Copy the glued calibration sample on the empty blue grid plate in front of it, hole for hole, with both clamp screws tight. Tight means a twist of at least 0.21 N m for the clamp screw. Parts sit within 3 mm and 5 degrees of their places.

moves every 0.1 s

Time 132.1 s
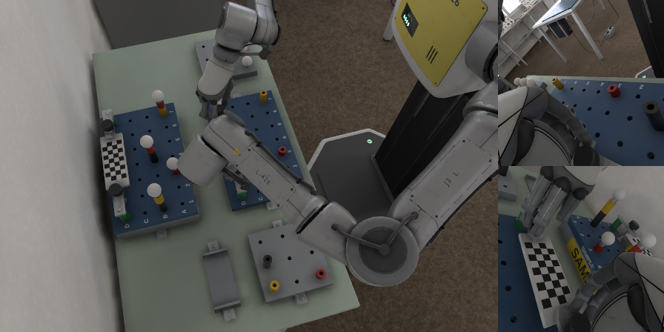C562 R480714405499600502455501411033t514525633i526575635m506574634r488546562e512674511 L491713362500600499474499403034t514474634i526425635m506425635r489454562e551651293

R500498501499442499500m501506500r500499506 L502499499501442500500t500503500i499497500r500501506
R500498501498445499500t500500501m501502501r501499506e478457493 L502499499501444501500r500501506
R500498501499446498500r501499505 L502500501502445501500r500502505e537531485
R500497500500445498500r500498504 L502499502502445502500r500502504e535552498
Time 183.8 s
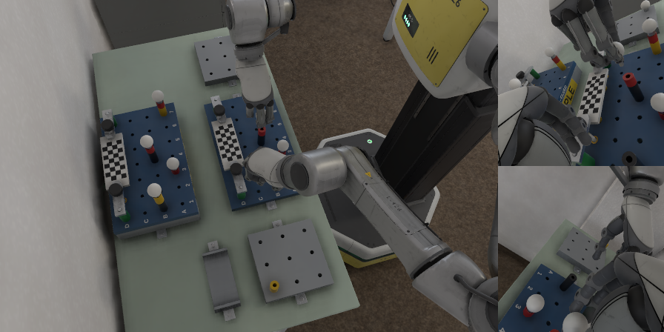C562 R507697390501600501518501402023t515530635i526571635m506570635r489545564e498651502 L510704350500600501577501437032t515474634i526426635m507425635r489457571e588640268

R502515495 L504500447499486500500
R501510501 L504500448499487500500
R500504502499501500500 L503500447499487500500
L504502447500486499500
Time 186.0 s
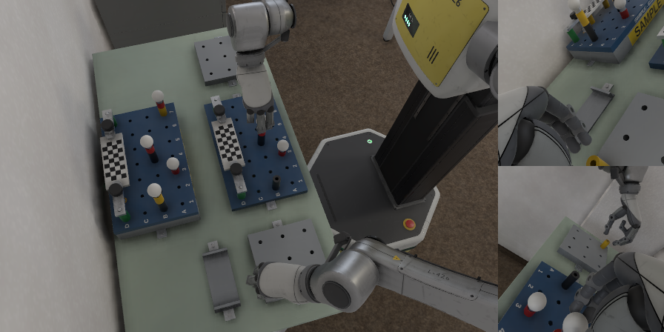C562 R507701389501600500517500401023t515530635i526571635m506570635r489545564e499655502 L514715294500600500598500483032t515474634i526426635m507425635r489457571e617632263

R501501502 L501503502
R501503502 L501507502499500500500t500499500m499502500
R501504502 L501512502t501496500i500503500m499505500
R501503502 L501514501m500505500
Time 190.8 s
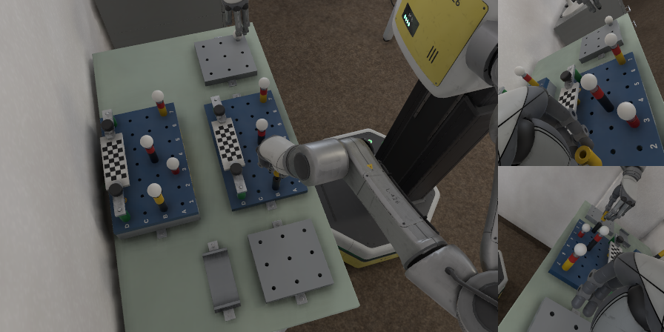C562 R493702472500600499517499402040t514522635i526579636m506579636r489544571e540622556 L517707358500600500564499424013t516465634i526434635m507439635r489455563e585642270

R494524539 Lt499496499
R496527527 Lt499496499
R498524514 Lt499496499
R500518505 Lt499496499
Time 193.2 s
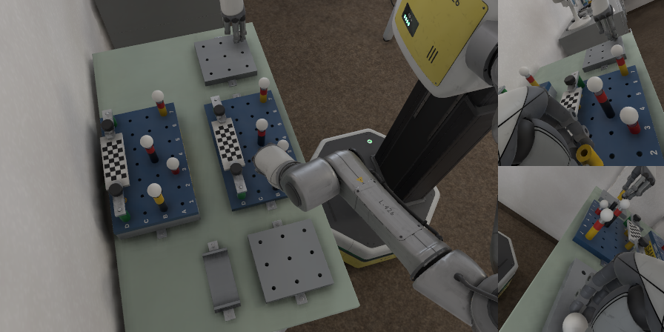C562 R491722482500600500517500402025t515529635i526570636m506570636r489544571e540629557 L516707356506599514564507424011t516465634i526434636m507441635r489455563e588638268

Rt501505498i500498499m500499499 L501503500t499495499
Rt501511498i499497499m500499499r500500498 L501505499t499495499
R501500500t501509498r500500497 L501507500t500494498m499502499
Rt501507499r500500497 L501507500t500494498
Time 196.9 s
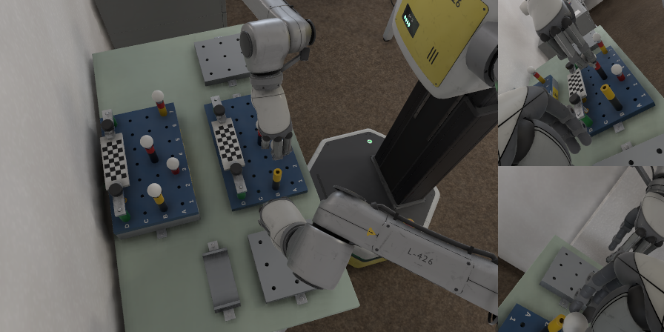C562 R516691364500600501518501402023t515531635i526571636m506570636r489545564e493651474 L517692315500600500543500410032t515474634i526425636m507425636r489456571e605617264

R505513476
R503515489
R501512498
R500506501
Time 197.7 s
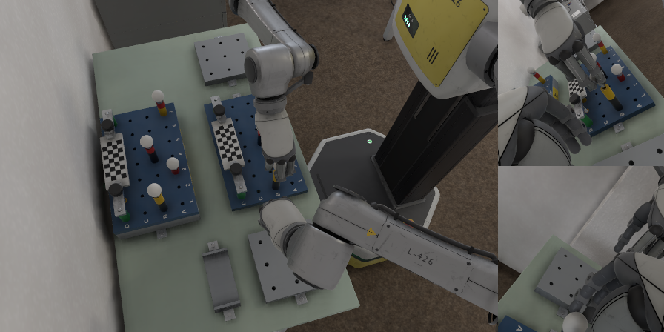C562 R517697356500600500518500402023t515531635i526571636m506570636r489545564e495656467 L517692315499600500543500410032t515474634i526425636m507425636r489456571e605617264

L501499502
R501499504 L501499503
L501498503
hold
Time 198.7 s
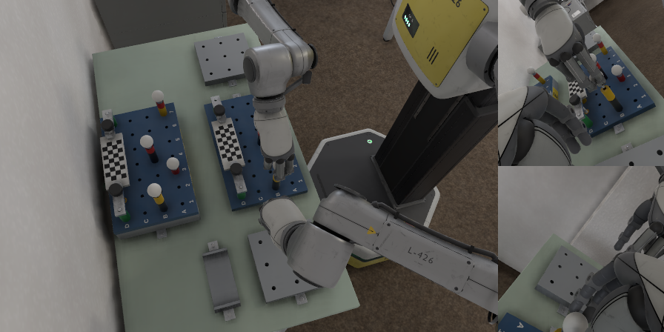C562 R516698357500600500518500402023t515531635i526571636m506570636r489545564e495656468 L517692315499600500543500410032t515474634i526425636m507425636r489456571e605617264

R500503502
R501504501
R501504501
R501503501
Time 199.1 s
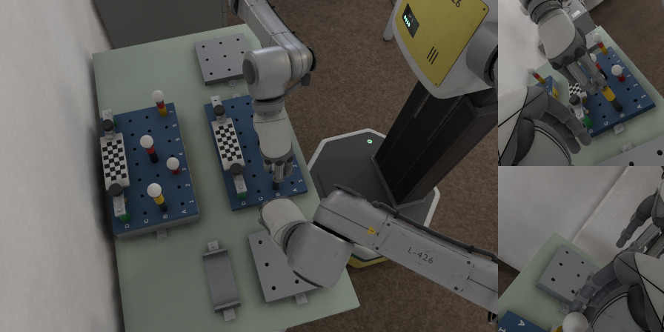C562 R516700357500600500517500402023t515531635i526571636m506570636r489545564e495657468 L517692315499600500543500410032t515474634i526425636m507425636r489456571e605617264

hold
hold
hold
R501501501
R501504501
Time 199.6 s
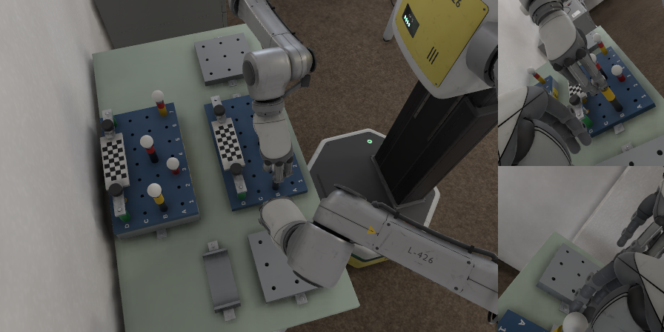C562 R516701357500600500517500402023t515531635i526571636m506570636r489545564e495658468 L517692315499600500543500410032t515474634i526425636m507425636r489456571e605617264

R501504502
R501502502t500505499m500498499
R500501501500501500500t500502500i500499500m500499500
R500500501500503500500t500499500i500501500m500501500
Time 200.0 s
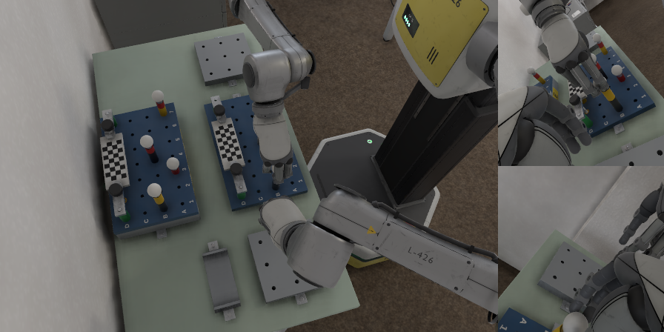C562 R516702357500600500517500401024t515530635i526571636m506570636r489545564e496659468 L517692315499600500543500410032t515474634i526425636m507425636r489456571e605617264

hold
R501498501500499500500t500499500i500501500m500501500
R501492501i500501500m500501500
R500484502500498500500t500497500i500503500m500503500
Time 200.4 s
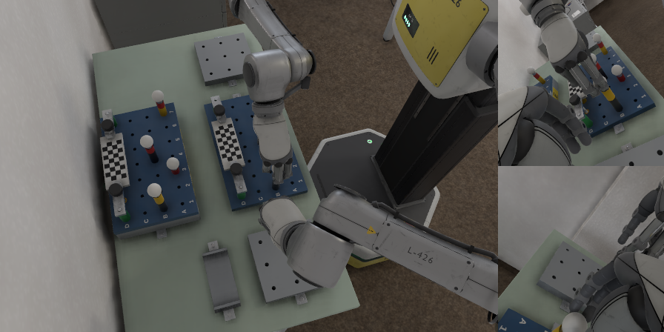C562 R516701357500600500516500401027t515529635i526572636m506572636r489545564e496658468 L517692315499600500543500410032t515474634i526425636m507425636r489456571e605617264

R498477510t499494500i500506500m500506500r500499502
R494475520t499493499i499507500m500507500r500499505
R488481534500501500500t499496499i499504500r500499506 L501499502
R484489545500501500500
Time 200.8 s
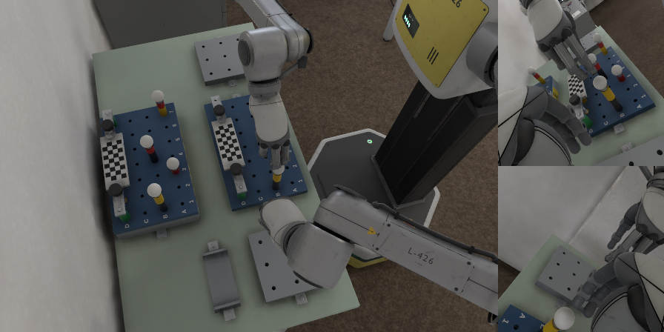C562 R513692365500600500517500401040t514522634i526580636m506579636r489544568e494652476 L517692315499600500543500410032t515474634i526425636m507425636r489456571e605617264

R482494551500501500500r500500503
R481497552500501500500e506487552
R481499552
R481500551501501499500
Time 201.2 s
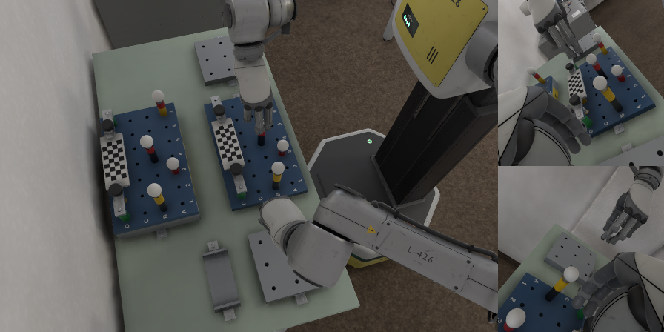C562 R506691384499600499516499401041t514522634i525580636m506579636r489544571e496647499 L517692316499600500543500410032t515474634i526425636m507425636r489456571e605617264

R481500552501502499500
R481500552
R482500552
R481500552500501500500
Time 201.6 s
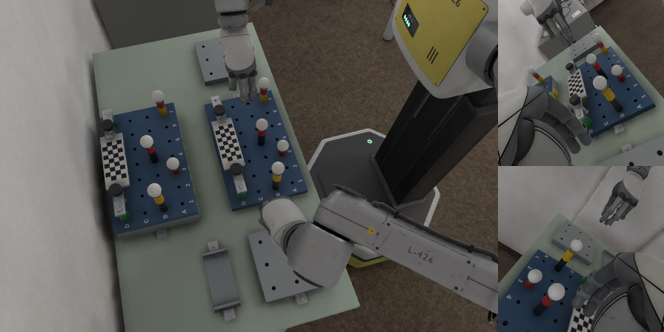C562 R496691409500600499514499401041t514522634i525580636m506579636r489544571e504641520 L517692315499600500543500410032t515474634i526425636m507425636r489456571e605617264

R481500552501502500500
R481500552
R481500552501501499500
R481500551500501499500
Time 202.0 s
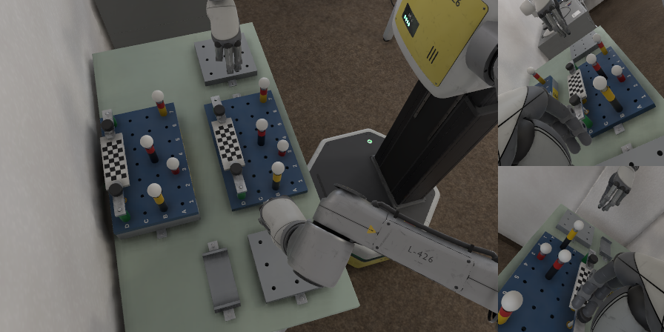C562 R489691428500600500512500401041t514522634i525580636m506579636r489544571e515634537 L517692316499600500543500410032t515474634i526425636m507425636r489456571e605617264

R481499550500501500500
R482500549501501500500e520484520
R484500543
R487501536501501500500
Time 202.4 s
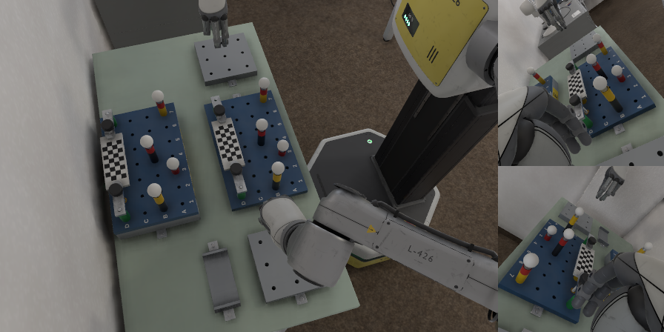C562 R480691451500600499511499401041t514522634i525580636m506579636r489544571e525628546 L517692316499600500543500410032t515474634i526425636m507425636r489456571e605617264

R491503526
R494504517501501500500
R498503508
R500501503
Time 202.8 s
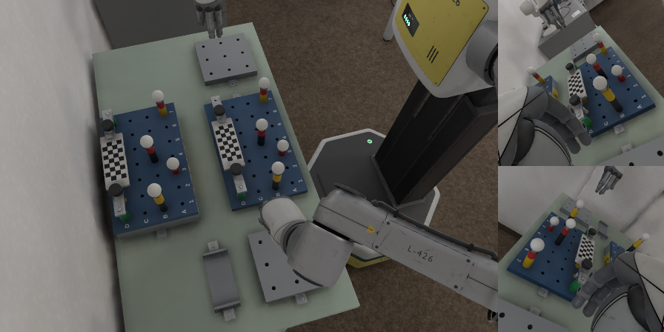C562 R477693459500600500509500400041t514522634i525580636m506579636r489544571e528627549 L517692316499600500543500410032t515474634i526425636m507425636r489456571e604617264

R501499501500500500500
hold
R501499500
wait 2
R501499499
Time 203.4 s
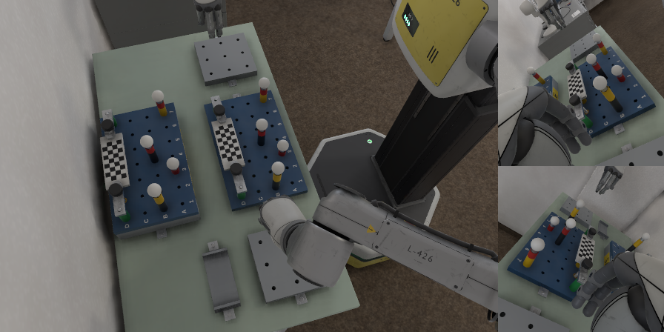C562 R477693460500600500509500400041t514522634i525580636m506579636r489544571e528627549 L517692316499600500543500410032t515474634i526425636m507425636r489456571e604617264

hold
R501499499
hold
hold
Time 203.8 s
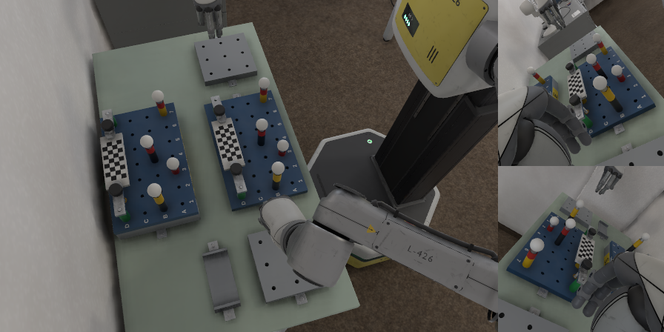C562 R477693459500600500509500400041t514522634i525580636m506579636r489544571e528627549 L517692316499600500543500410032t515474634i526425636m507425636r489456571e604617264

hold
hold
hold
hold
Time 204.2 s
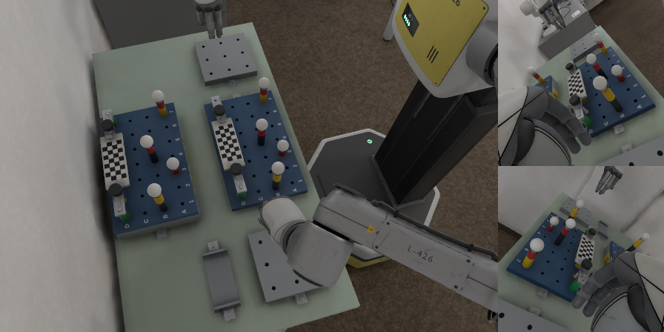C562 R477693459500600500509500400041t514522634i525580636m506579636r489544571e528627549 L517692316499600500543500410032t515474634i526425636m507425636r489456571e604617264

hold
hold
hold
hold
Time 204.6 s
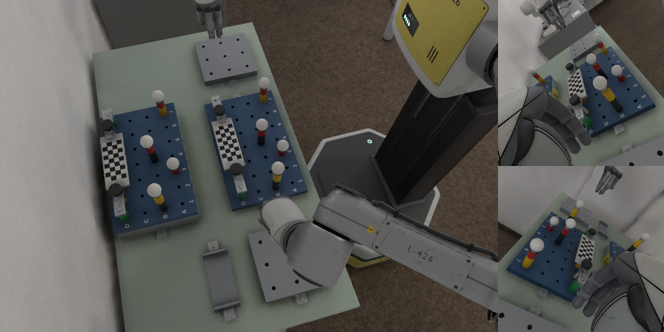C562 R477693459500600500509500400041t514522634i525580636m506579636r489544571e528627549 L517692316499600500543500410032t515474634i526425636m507425636r489456571e604617264

done
